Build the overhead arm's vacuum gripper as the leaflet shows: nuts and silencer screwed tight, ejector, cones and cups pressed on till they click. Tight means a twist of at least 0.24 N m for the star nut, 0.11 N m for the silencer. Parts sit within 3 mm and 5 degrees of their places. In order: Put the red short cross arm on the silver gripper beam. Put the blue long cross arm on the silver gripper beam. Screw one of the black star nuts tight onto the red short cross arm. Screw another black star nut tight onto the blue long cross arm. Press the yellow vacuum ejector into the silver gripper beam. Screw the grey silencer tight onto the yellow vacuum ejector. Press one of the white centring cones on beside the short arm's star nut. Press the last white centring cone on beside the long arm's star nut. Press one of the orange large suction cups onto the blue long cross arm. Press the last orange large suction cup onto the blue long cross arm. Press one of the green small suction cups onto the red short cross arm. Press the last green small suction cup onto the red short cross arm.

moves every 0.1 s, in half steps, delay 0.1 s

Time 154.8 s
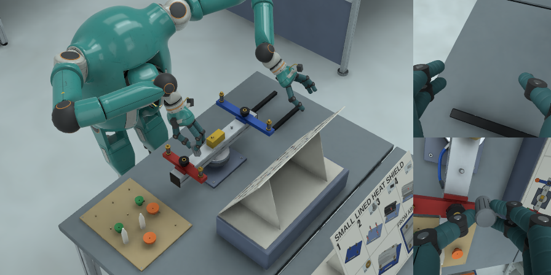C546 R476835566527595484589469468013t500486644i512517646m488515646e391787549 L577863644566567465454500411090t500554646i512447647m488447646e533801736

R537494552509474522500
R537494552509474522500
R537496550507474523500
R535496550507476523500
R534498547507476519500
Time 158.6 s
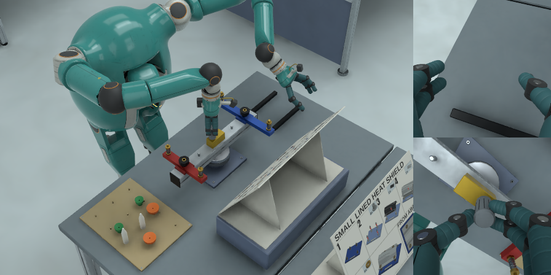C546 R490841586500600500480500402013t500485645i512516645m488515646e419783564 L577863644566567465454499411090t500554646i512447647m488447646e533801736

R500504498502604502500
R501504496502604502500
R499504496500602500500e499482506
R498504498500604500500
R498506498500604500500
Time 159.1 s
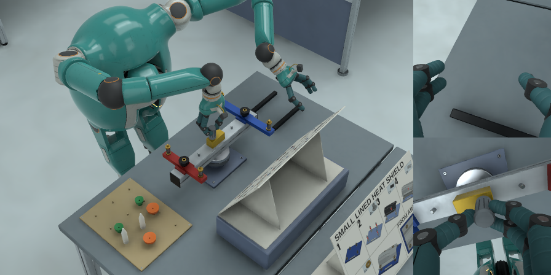C546 R490841585500600500408500462013t500485645i512516645m488514646e419779565 L577863644566567465454499411090t500554646i512447647m488447646e533801736

R496506497500602502500
R496504497500602502500
R496506497500604502500
R496506497500604500500
R496506499500602500500e497480508
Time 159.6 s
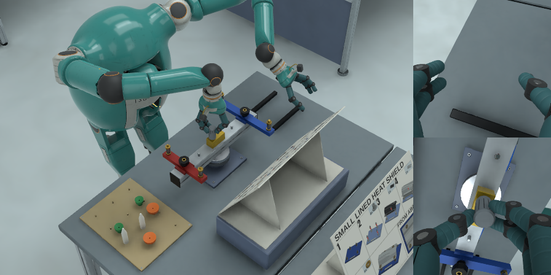C546 R491841585500600500416500554013t500485645i512516645m488514646e419775567 L577863644566567465454499411090t500554646i512447647m488447646e533801736

R496506499500602502500
R496506499500604502500
R494506501500604500500
R494506501500602500500
R496506501502602502500
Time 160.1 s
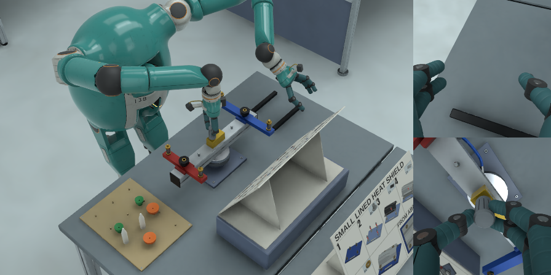C546 R490841584500600500497500600013t500485645i512516645m488515646e418770569 L577863644566567465454499411090t500554646i512447647m488447646e533801736

R495506503502602502500e502478516
R495506503500602502500
R497506504500596502500
R497506504500560502500
hold
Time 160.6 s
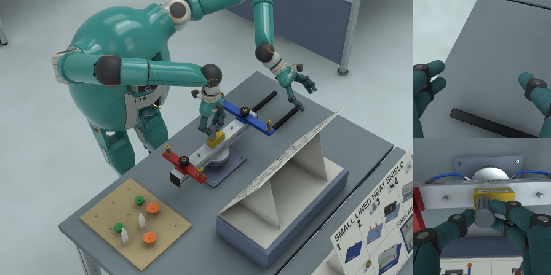C546 R490841584500600500572500569013t500485645i512516645m488515646e418765573 L577863644566567465454499411090t500554646i512447647m488447646e533801736

R498506502500504500500
hold
hold
R500502502500506502500t500527486i500478490m500477489
R500498502500510502500t500510496i500492497m500492497
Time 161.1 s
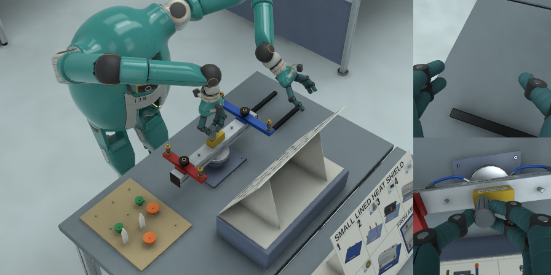C546 R490841584500600500575500567013t500485645i512516645m488515646e418764573 L577863644566567465454499411090t500554646i512447647m488447646e533801736

R500498502500498500500t500499500i500501500m500501500
R500498502500476500500t500498500i500502500m500502500
R500498502502444500500t500497500i500503500m500503500
R500498500502414500500t500497500i500503500m500504500
R500500500500400500500t500495500i500504501m500505500
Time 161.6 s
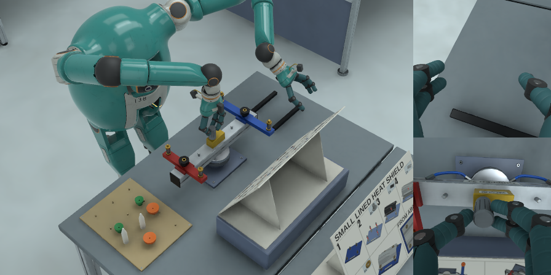C546 R490840585500600500544500590021t500480645i512519646m488519646e418767572 L577863644566567465454499411090t500554646i512447647m488447646e533800736

R502500498500398500500t500495500m500505500
R502500498500400500500m500503500
R502500500500400498500
R500502500500398498500i500501500
R500502500500398500500e501514492
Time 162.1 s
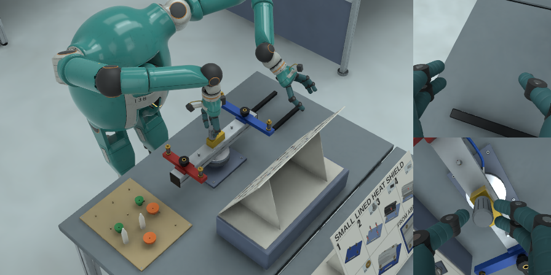C546 R490840585500600500451500587029t500476645i512522647m488523646e418773568 L577863644566567465454499411090t500554646i512447647m488447646e533801736

R502500500500400500500
R502500502500400500500
R502500502500398500500
R500500502500398500500
R500500500500398498500
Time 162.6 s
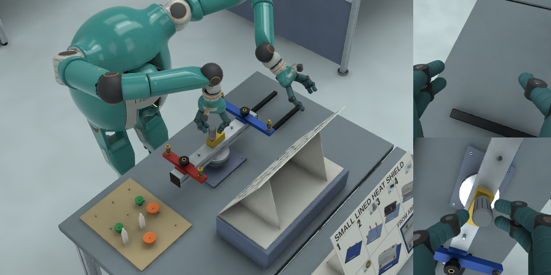C546 R490840585499600500400499509030t500476645i512523647m488523646e419778566 L577863644566567465454499411090t500554646i512447647m488447646e533801736

R500500500500400500500
R500502502500400500500e502512498
R500502502500398500500
R500500502500398500500
R498502500502400500500
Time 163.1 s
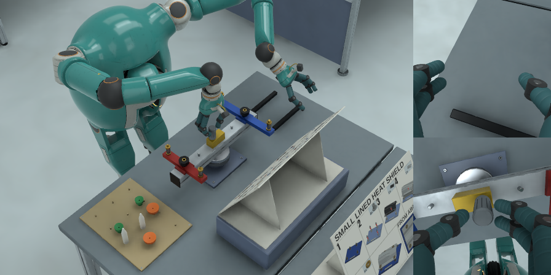C546 R490840586499600500436499423030t500476645i512523647m488523646e419782565 L577863644566567465454499411090t500554646i512447647m488447646e533801736

R498500500500400500500
R498500500500398498500
R500500500500398498500
R498500500500398500500
R500500500500398500500e502506498
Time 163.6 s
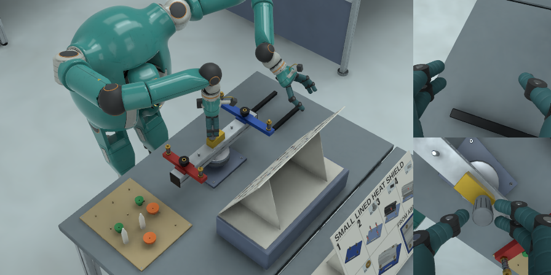C546 R490840585500600500527500404030t500476645i512523647m488523646e419786563 L577863644566567465454499411090t500554646i512447647m488447646e533801736

R500500500500400500500
R498500500500400500500
R498500500500400500500t500504500i500496500m500496500
R500502498500408500500t500505500i500495500
R500500498500420500500t500505500i500495500m500496500
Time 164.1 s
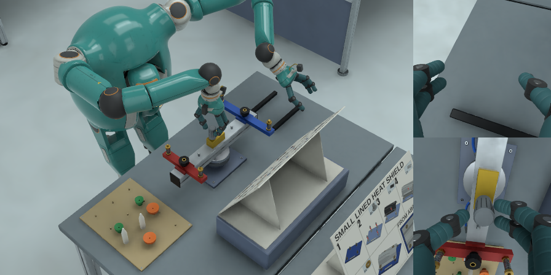C546 R489840585500600500593500464025t500478645i512520647m488521646e419788562 L577863644566567465454499411090t500554646i512447647m488447646e533801736

R500500500500448500500t500505500i500495500m500496500
R500500500500476500500t500505500i500495500m500496500
R500500500500500500500t500505500i500499500m500496500
R500500500500522500500t500499500m500495500
R500502502500558500500t500508497i500493497m500495498
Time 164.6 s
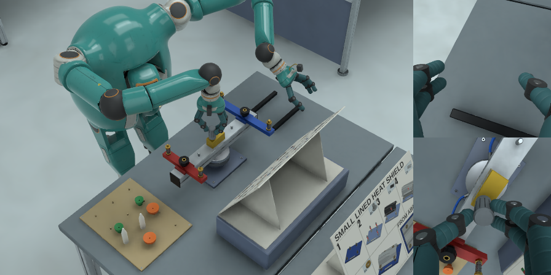C546 R489840585500600500598500481018t500482646i512518647m488517647e419789562 L577863644566567465454499411090t500554646i512447647m488447646e533801736

R500502502500588500500t500522489i500481492m500484493e500486502
R500500502500600500500t500534480i500472487m500475488
R500500500500604500500t500534480m500475488
R502500500500604500500t500534479i500471486m500474487
R502498500500604500500t500535477i500470485m500473486
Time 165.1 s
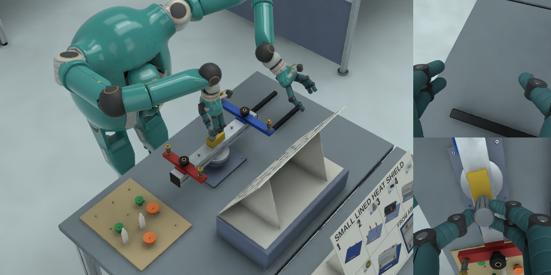C546 R490841586500600500544500410013t500484645i512516646m488515646e419786563 L577863644566567465454499411090t500554646i512447647m488447646e533801736

R502498500500604500500
R502498498500602500500t500535478e499482506
R502498498502602500500
R500498498502604500500
R500498498500604500500
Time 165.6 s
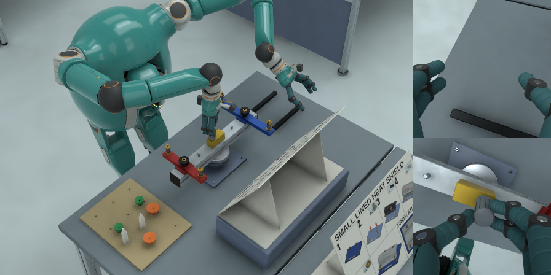C546 R490841586500600500450500413013t500485645i512516646m488515646e419783564 L577863644566567465454499411090t500554646i512447647m488447646e533801736

R500500498500604502500
R501500496500604502500
R499498496500602500500e495480505
R498500498500602500500
R498500498500602500500
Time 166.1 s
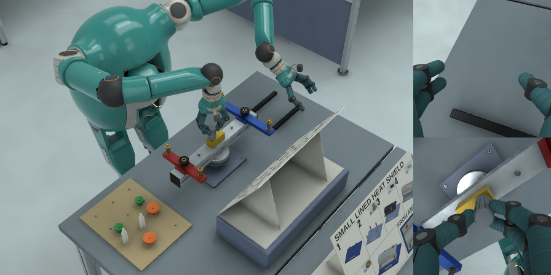C546 R491841585500600500400500493013t500485645i512516646m488515646e419778566 L577863644566567465454499411090t500554646i512447647m488447646e533801736

R496500497500604500500
R496500497500604502500
R496500497500602502500
R496500499500602500500e497476510
R496500499500604500500
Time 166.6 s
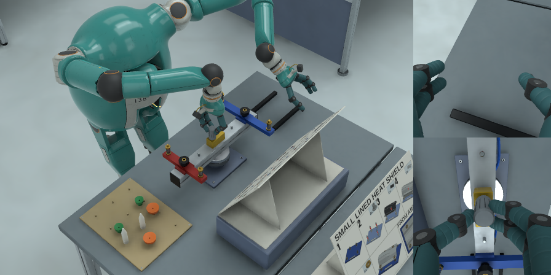C546 R490841585500600500439500579013t500485644i512516646m488515646e418774568 L577863644566567465454499411090t500554646i512447647m488447646e533801736

R496500499500604502500
R496500501500602502500
R496500501500602500500
R496500501500602500500
R495500503500602502500
